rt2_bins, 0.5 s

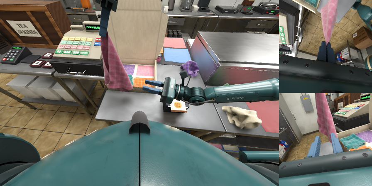R 390 -32 186, 30 95 0, 95 -30 0, 30. L 445 118 379, -7 41 -91, -99 -17 0, 2. Base. Head 0 52. Camera 104 0 494, 62 0 -79, 0 -100 0

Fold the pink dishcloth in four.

0 128 128 128 128 128 128 186 125 127 130 124 126 187 255 128 128 128 128 128
